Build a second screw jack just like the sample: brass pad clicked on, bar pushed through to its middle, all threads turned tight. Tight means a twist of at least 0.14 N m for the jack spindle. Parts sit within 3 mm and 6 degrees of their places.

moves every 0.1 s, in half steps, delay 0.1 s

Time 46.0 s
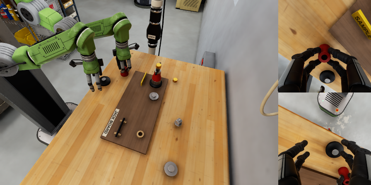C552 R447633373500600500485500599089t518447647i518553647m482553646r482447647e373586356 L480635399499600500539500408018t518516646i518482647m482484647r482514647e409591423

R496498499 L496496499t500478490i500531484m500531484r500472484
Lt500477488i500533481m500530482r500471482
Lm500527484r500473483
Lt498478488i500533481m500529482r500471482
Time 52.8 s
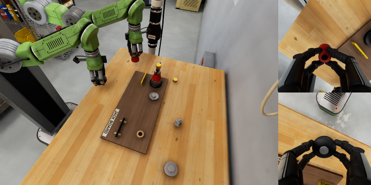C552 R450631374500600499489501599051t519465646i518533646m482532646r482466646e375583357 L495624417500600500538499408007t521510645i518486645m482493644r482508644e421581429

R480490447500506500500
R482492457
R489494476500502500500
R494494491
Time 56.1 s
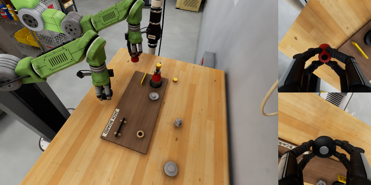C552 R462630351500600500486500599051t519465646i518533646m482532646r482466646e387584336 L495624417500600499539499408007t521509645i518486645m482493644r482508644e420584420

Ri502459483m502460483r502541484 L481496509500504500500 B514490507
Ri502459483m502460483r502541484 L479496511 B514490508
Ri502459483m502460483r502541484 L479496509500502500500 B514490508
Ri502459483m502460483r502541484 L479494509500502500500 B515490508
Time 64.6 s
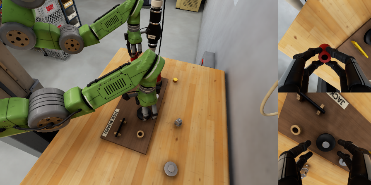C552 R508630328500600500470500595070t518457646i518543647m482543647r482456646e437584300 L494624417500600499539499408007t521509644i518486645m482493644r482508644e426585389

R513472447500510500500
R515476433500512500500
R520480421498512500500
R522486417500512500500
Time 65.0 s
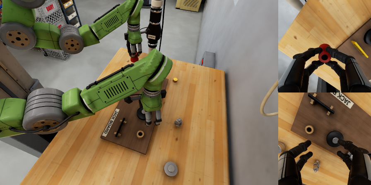C552 R511624318500600500478500598070t518457646i518543647m482543647r482457646e439580296 L494624417500600499539499408007t521509644i518486645m482493644r482508644e426585389

R524492419500512500500
R524496423498512500500
R524500427498512500500
R523502431500510498500e523506477 Le502496500
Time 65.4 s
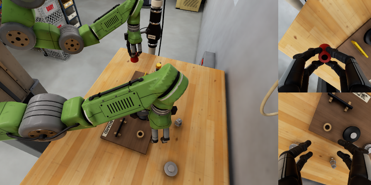C552 R516622303500600500485500599070t518457646i518543647m482543647r482457646e442579291 L494624416500600499539499408007t521509644i518486645m482493644r482508644e426585389

R523504435500510498500e523508477 Le502494500
R523506437500510498500
R525508441498510500500
R523512445498510500500
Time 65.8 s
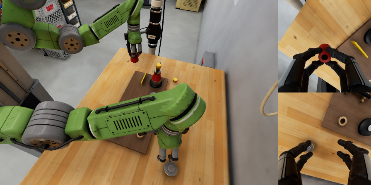C552 R522624287500600500494500600070t518457646i518543647m482543647r482457646e447579286 L494624416500600499539499408007t521509644i518486645m482493644r482508644e426584389

R520512449500508498500
R516514453500508498500
R516514459498508498500
R512512469
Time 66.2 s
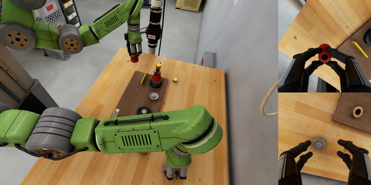C552 R527627276499600500501500600070t518457646i518543647m482543647r482457646e451579281 L494624416500600499539499408007t521509644i518486645m482493644r482508644e426584389

R505504484500502498500
hold
hold
R496498500
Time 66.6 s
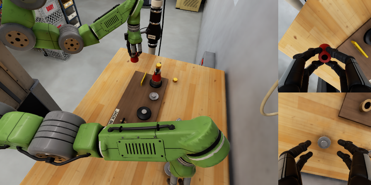C552 R529628272500600500503500600070t518457646i518543647m482543647r482457646e453580280 L494624416500600499539499408007t521509644i518486645m482493644r482508644e426584389

hold
hold
R496498500
hold
hold
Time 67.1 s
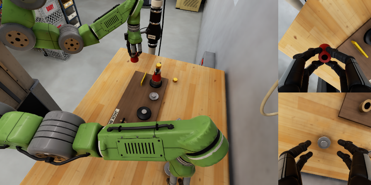C552 R529628272500600500503500600070t518457646i518543647m482543647r482457646e453580280 L494624416500600499539499408007t521509644i518486645m482493644r482508644e426584389

R498498500
hold
R498502500t500505500i500495500m500495500r500505500
R498512498
R498522496t500505500i500495500m500495500r500505500
R498532496t500501500i500499500m500499500r500501500
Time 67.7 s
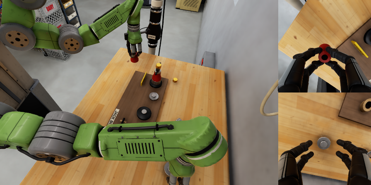C552 R529629273500600500503500600064t518460646i518540647m482540647r482460646e453580280 L494624416500600499539499408007t521509644i518486645m482493644r482508644e426584389

R500538498t500507500i500490499m500490499r500510499
R498538498t500501500i500498500m500498500r500502500
R496532500t500506499i500491499m500491499r500509499
R496524500t500499500i500502500m500502500r500498500
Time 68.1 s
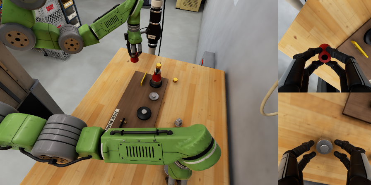C552 R529638272500600500503500600053t518465646i518534646m482534646r482466646e453583280 L494624416500600499539499408007t521509644i518486645m482493644r482508644e426584389

R498514500
hold
hold
hold
Rt500502500i500498500m500498500r500502500
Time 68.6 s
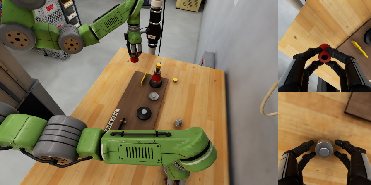C552 R529641272500600500503500600055t518465646i518535646m482535646r482465646e452585280 L494624416500600499539499408007t521509644i518486645m482493644r482508644e426584389

Rt500505500i500496500m500495500r500504500
hold
Rt500505500i500495500m500495500r500504500
Rt500505500i500496500m500496500r500504500
Rt500505500i500496500m500496500r500504500
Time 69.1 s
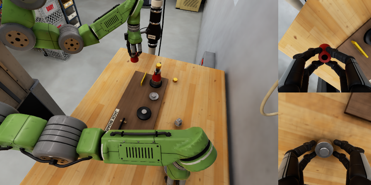C552 R529641272500600500503500600045t518470646i518531646m482530646r482469646e452585280 L494624416500600499539499408007t521509644i518486645m482493644r482508644e426584389

Rt500505500i500496500m500496500r500504500
Rt500505500i500496500m500496500r500504500
Rt500499500i500496500m500496500r500504500
R496500500i500496501m500496501r500504501
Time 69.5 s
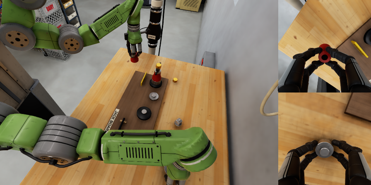C552 R529641272500600500503500600035t518475647i518526646m482526646r482473646e452585280 L494624416500600499539499408007t521509644i518486645m482493644r482508644e426584389

Ri500496500m500496500r500504500
Ri500495500m500501500r500501500
Rt500504499i500495498m500494498r500505498
Rt500515496i500480493m500479493r500521493
Rt500525490i500466484m500465484r500535484
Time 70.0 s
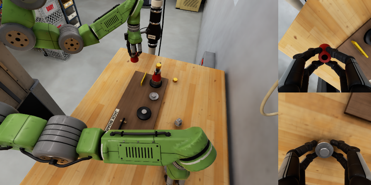C552 R529641272500600500503500600034t518473646i518523647m482524646r482475647e452585280 L494624416500600499539499408007t521509644i518486645m482493644r482508644e426584389

Rt500527488i500462479m500461479r500540479
Ri500463480m500462480r500539480
Rt500525489i500463480
hold
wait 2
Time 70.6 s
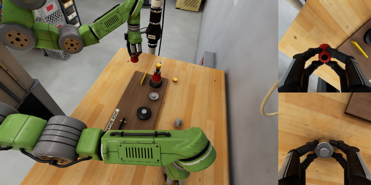C552 R529641272500600500503500600027t519478645i518521646m482521646r482478646e452585280 L494624416500600499539499408007t521509644i518486645m482493644r482508644e426584389

hold
hold
hold
R498494498
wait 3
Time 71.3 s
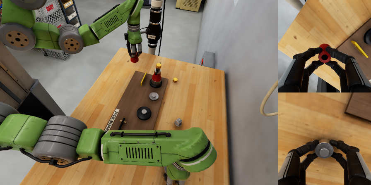C552 R529641272500600500503500600026t520478645i518520646m482521646r482478646e452585280 L495624416500600499539499408007t521509644i518486645m482493644r482508644e426584389

R496478502
R496458504500498500500
R496448506
R496448510500498502500
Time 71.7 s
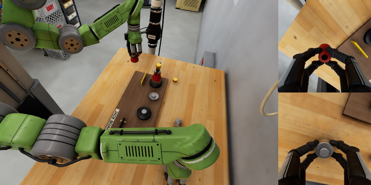C552 R529636273500600500502500600026t520478645i518520646m482521646r482478646e452584280 L494624416500600499539499408007t521509644i518486645m482493644r482508644e426584389

R493456516500496502500
R491464522500494500500
R484470531500492500500t498523490i501463481m501462480r501538481
R480470543500490500500i501463481m501462480r501538481
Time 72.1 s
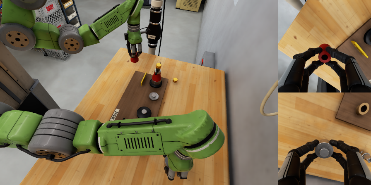C552 R528628276500600499499501600026t520478645i518520646m482521646r482478646e452580281 L495624416500600499539499408007t521509644i518486645m482493644r482508644e426584389

R473474557500490500500i501463481m501462480r501538481
R467478566500490500500i501464481m501462480r501538481
R464480574500488502500i501464481m501462480r501538481e479502529 Le502498500
R464484578500488502500i502464481m501462480r502538481
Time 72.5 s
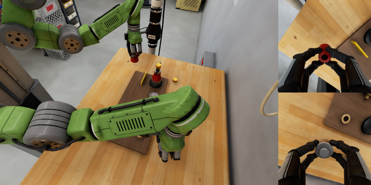C552 R523623289500600499491501600026t519478645i518520646m482521646r482478646e447579286 L494624416500600499539499408007t521509644i518486645m482493644r482508644e426584389

R466490578502490500500i502464481m502462480r502538481
R466496574502490500500i502464481m502462480r502538481
R468498573502488502500i502464481m502462480r502538480
R468500573500488502500i502464481m502462480r502538480
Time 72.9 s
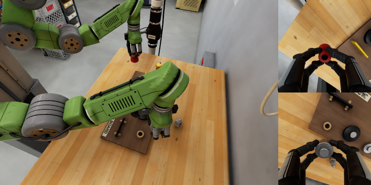C552 R516622305500600499483501599026t519478645i518520646m482521646r482478646e442580292 L494624417500600499539499408007t521509644i518486645m482493644r482508644e426584389

R472500573500488500500i502464481m502462480r502538480
R475504571502488500500i502464481m502462480r502538480
R477504563502488500500i502464481m502462480r502538480
R479508553502490500500i502464481m502462480r502538480
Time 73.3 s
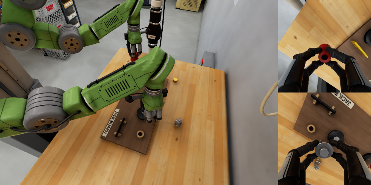C552 R511623319500600499475501597026t519478645i518520646m482521646r482478646e439580297 L494624417500600499539499408007t521509644i518486645m482493644r482508644e426584389

R484510537502492500500i502464481m502462480r502538480
R487512525500494500500i502464481m502462480r502538480
R489522514500496500500i502464481m502462480r502538480
R494528508i502464480m502462479r502538480
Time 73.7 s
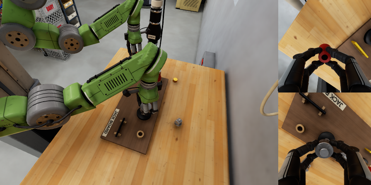C552 R508625328500600499469501595026t519478645i518520646m482521646r482478646e438581301 L494624417500600499539499408007t521509644i518486645m482493644r482508644e426584389

R496520502i502464480m502462479r502538480
Ri502464481m502462480r502538480
R496498498i502464481m502462480r502538480
Ri502464481m502462480r502538480
Ri503464480m502462479r503538480
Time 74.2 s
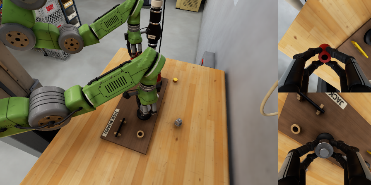C552 R508630330500600499469501595026t519478645i518520646m482521646r482478646e438583301 L495624417500600499539499408007t521509644i518486645m482493644r482508644e426584389

Ri503464480m503462479r503538480
Ri503464481m503462480r503538480
Ri503464481m503462480r503538480
Rt498523490i503464481m503462479r503538480
Ri503464481m503462479r503538480
Ri503464481m503462479r503538480
Ri503464481m503462479r503538480
R496498498i503464481m503462479r503538480
R494502500i503464481m503462479r503538480
R494506502i503464481m503462479r503538480
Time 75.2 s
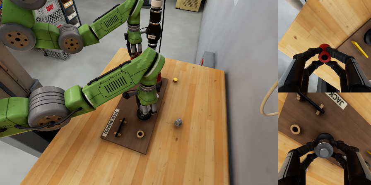C552 R508630330500600499469501595026t519478645i518520646m482521646r482478646e437583301 L494624417500600499539499408007t521509644i518486645m482493644r482508644e426584389

R494508502i503464481m503462479r503538480
R494508500i503464481m503462479r503538480
R494506498i503464481m503462479r503538480
R496506498i503464481m503462479r503538480
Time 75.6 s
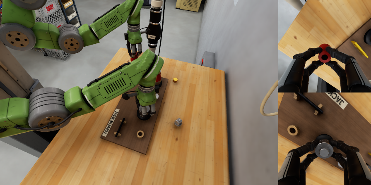C552 R507633330500600499469501595026t519478645i518520646m482521646r482478646e437585301 L494624417500600499539499408007t521509644i518486645m482493644r482508644e426584389

R496506498i503464481m503462479r503538480
R496504498i503464481m503462479r503538480
R496500498i503464481m503462479r503538480
Ri503464481m503462479r503538480
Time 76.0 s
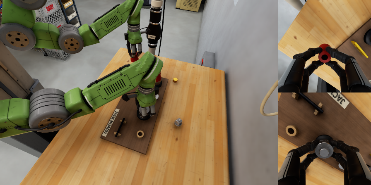C552 R507634330500600499469501595026t519478645i518520646m482521646r482478646e437586301 L495624417500600499539499408007t521509644i518486645m482493644r482508644e426584389

Ri504464481m503462479r504538480
Ri504464481m504462479r504538480
R496498498i504464481m504462479r504538480
R496500498i504464481m504462479r504538480
R496502498i504464481m504462479r504538480
R496506498i504464481m504462479r504538480
R496508500i504464481m504462479r504538480
R496510500i504464481m504462480r504538480
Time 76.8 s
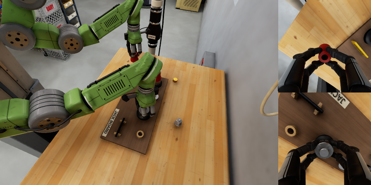C552 R507635330500600499469501595026t519478645i518520646m482521646r482478646e436586301 L494624416500600499539499408007t521509644i518486645m482493644r482508644e426584389

R496514498i504464481m504462479r504538480
Rt498523490i504464481m504462479r504538479
R496516498i504464482m504463480r504538480
Ri504464481m504463480r504538480
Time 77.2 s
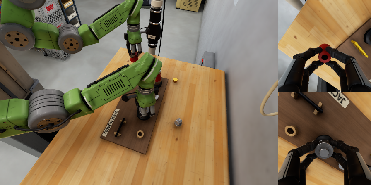C552 R507635330501600499469501595026t519478645i518520645m482521645r482478646e436586301 L494624416500600499539499408007t521509644i518486645m482493644r482508644e426584389

Ri504464481m504463480r504538480
Ri504464482m504463480r504538480
Ri504464482m504463480r504538480
R496512498i504464482m504463480r504538480
R496506498i504464482m504463480r504538480
R498502498i504464482m504463480r504538480
R498496498i504464481m504463480r504538480
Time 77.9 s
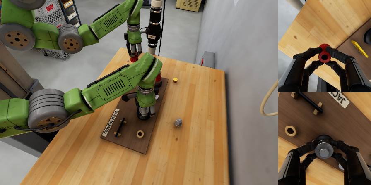C552 R507635330500600499469501595026t519478645i518520645m482521645r482478646e437586301 L494624416500600499539499408007t521509644i518486645m482493644r482508644e426584389

R496492498i504464482m504463480r504538480
R496490500i505464481m504462480r504538480
R496488500i505464481m504462479r504538479
Ri505464481m505462479r505538479
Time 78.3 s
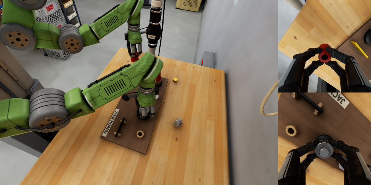C552 R507634330500600499469501595026t519478645i518520646m482521646r482478646e437585301 L495624417500600499539499408007t521509644i518486645m482493644r482508644e426584389

Ri505464481m505462479r505538479
Ri505464481m505462479r505538479
Ri505464481m505462479r505538479
R498498498i505464481m505462479r505538479
R496502498i505464481m505462479r505538479
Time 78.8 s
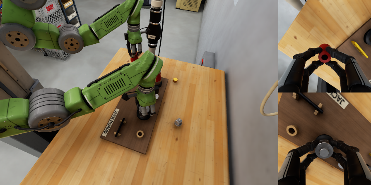C552 R507634330500600499469501595026t519478645i518520646m482521646r482478646e437585301 L494624417500600499539499408007t521509644i518486645m482493644r482508644e426584389

R496504498i505464481m505462479r505538479
R496504498i505464481m505462479r505538479
R498504498i505464481m505462479r505538479
Ri505464481m505462479r505538479
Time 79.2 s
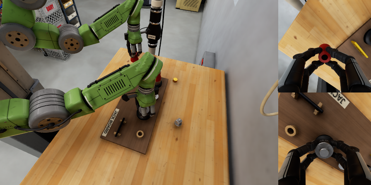C552 R507635330500600499469501595026t519478645i518520646m482521646r482478646e436586301 L494624417500600499539499408007t521509644i518486645m482493644r482508644e426584389

Ri505464481m505462479r505538479
Ri505464481m505462479r505538479
Ri505464481m505462479r505538479
Rt499512496i503480493m503479492r503521492
Rt499500500i500499500m500499500r500501500
Rt500499500i500501500m500501500r500499500
Rt500499500i500501500m500501500r500499500
Rt500499500i500501500m500501500r500499500
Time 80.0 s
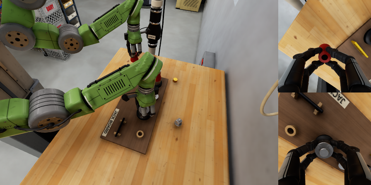C552 R507635330500600499469501595030t519476646i518522646m482523646r482476646e437586301 L494624417500600499539499408007t521509644i518486645m482493644r482508644e426584389

Rt500498500i500502500m500502500r500499500
Rt500491500i500511500m500510500r500491500
Rt499484500i500518500m500517500r500485500
Rt499489500i500515500m500512500r500488500
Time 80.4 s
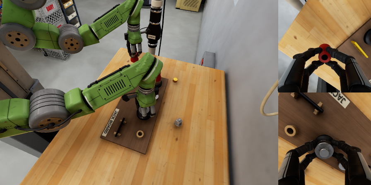C552 R507635330500600499469501595037t519472646i518526646m482526646r482473646e437586301 L494624417500600499539499408007t521509644i518486645m482493644r482508644e426584389

Ri500507500r500494500
R496492498t500500501i500501500
R496468496500496500500e506492500 Le502496500
R496446494500490500500
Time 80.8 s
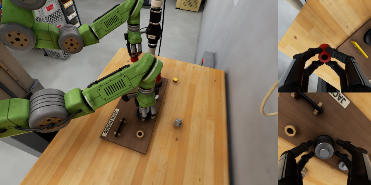C552 R507635330500600499469501595062t518461646i518539646m482538646r482462646e436586301 L494624417500600499539499408007t521509644i518486645m482493644r482508644e426584389

R498442492500486500500
R497456488500484500500
R499470482500478500500
R499480476500472500500
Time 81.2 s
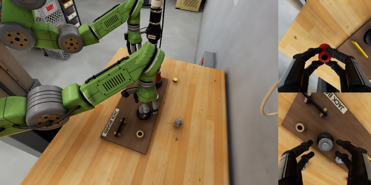C552 R507625329500600499462501592061t519462647i518539646m482538646r482462646e437582301 L494624417500600499539499408007t521509644i518486645m482493644r482508644e426584389

R501486470500468500500
R502490466500468500500e501490488 Le504506502
R502490462500466500500e501486486
R502488458500466500500e501488484
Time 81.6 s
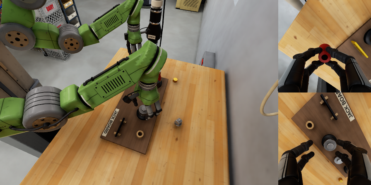C552 R508621323500600499441501581061t519462647i518539646m482538646r482462646e437580298 L494624416500600499539499408007t521509644i518486645m482493644r482508644e426584389

R504490452500464500500e503494484
R506494448500462500500e505494482
R505496448500462500500e501492482 Le502500500
R505496448500464500500e503494482
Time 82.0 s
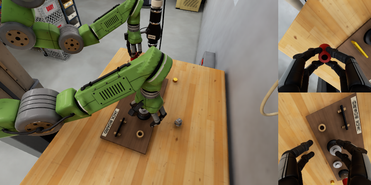C552 R509620314500600500422500562061t519462647i518539646m482538646r482462646e437579295 L494624417500600499539499408007t521509644i518486645m482493644r482508644e426584389

R504498450500464500500e501496484 Le502502500
R504498450498464500500e503496484 Le502504500
R504498450498464500500e505502484
R504498450500464500500e507502484
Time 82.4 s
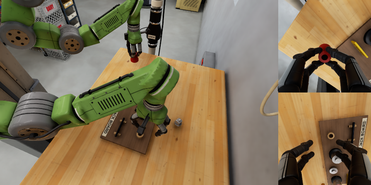C552 R511619304500600500408500539061t519462647i518539646m482538646r482462646e437577291 L494624416500600499539499408007t521509644i518486645m482493644r482508644e426585389

R506498450500464498500e507500484
R508500450500466498500e509500484
R508502452500470500500
R506502456500472500500
